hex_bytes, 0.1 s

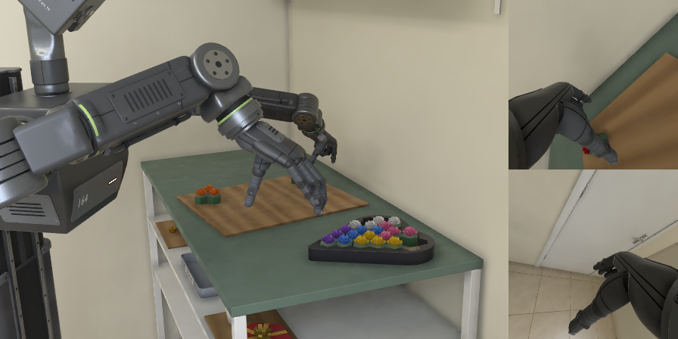R 30 294 839, 0 100 0, 97 0 -24, 81, tips 13 -10 103, 18 89 104, 3 89 105, -11 90 102, -24 88 86. L 170 502 1751, -20 95 25, -80 -1 -60, 59, tips 13 9 104, 13 -87 105, 5 -37 62, -8 -34 55, -18 -32 50. Base. Camera 603, -1 28 96, 100 4 0

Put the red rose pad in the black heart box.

80080080080080080000080080080080080080080080080080080080080080080072B7A98677D180C76045C800800800800800800800800800800800800800800800800800800
